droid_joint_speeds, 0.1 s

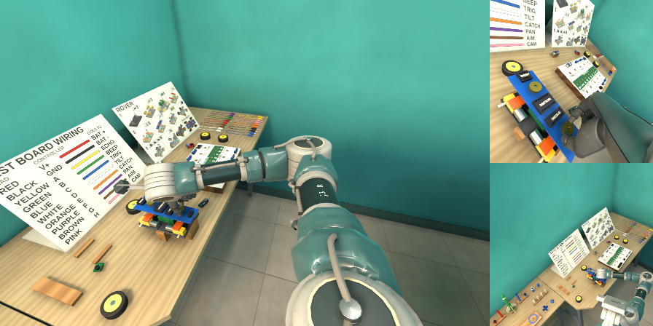R joints 74 64 -82 112 44 -92 100, 527 -311 879, 0 1 -100, 63 -78 -1, 10, tips 15 30 124, 15 65 125, 6 45 63, -10 42 56, -22 42 51. Torso joints 645. Base. Head -53 37. Camera 105 -75 1381, 48 -64 -60, -80 -60 0

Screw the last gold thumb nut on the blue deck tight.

[-0.06, -0.58, 0.24, -0.63, 0.37, -1.10, 1.38, 1.00, 0.000, 0.000, 0.000, 0.000, 0.000, 0.000, 0.000, 0.000, 0.000, 0.000, 0.000, 0.000, 0.000, 0.000, 0.000, -0.002, 0.000, 0.000, 0.00, 0.00, 0.00]
